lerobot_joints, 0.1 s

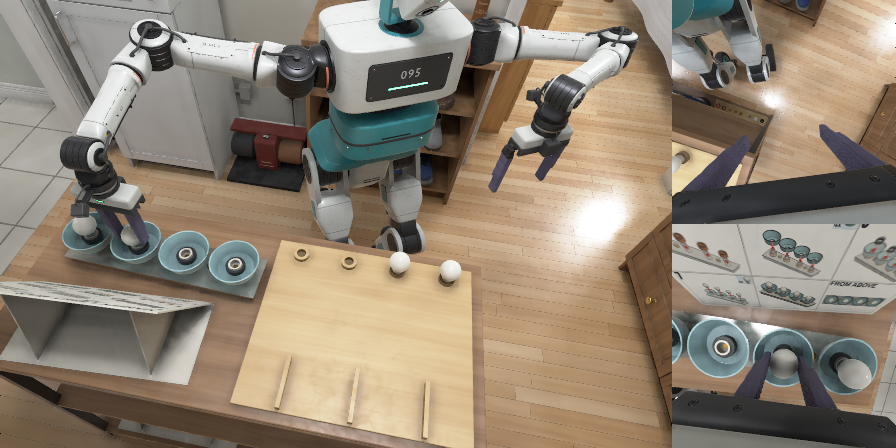R joints 66 116 -80 87 -79 79 2, 195 -689 109, 0 0 -100, -51 -86 0, 48. L joints 99 65 -89 129 -81 94 -115, 344 250 163, 0 0 -100, 0 100 0, 128. Torso joints 307. Base. Camera 893 -443 935, -57 22 -79, 32 95 3
{"right_j1.pos": 66.4, "right_j2.pos": 115.5, "right_j3.pos": -80.1, "right_j4.pos": 87.0, "right_j5.pos": -79.4, "right_j6.pos": 79.0, "right_j7.pos": 2.0, "right_grip.pos": 38, "left_j1.pos": 99.0, "left_j2.pos": 64.6, "left_j3.pos": -89.4, "left_j4.pos": 129.2, "left_j5.pos": -81.4, "left_j6.pos": 94.3, "left_j7.pos": -115.0, "left_grip.pos": 100, "t1.pos": 307.2, "forward.pos": 0.0, "left.pos": 0.0, "turn_left.pos": 0.0}

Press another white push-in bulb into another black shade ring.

{"right_j1.pos": 66.4, "right_j2.pos": 115.5, "right_j3.pos": -80.0, "right_j4.pos": 87.0, "right_j5.pos": -79.4, "right_j6.pos": 79.2, "right_j7.pos": 2.0, "right_grip.pos": 52, "left_j1.pos": 99.0, "left_j2.pos": 64.6, "left_j3.pos": -89.4, "left_j4.pos": 129.2, "left_j5.pos": -81.5, "left_j6.pos": 94.2, "left_j7.pos": -115.0, "left_grip.pos": 100, "t1.pos": 307.3, "forward.pos": 0.0, "left.pos": 0.0, "turn_left.pos": 0.0}
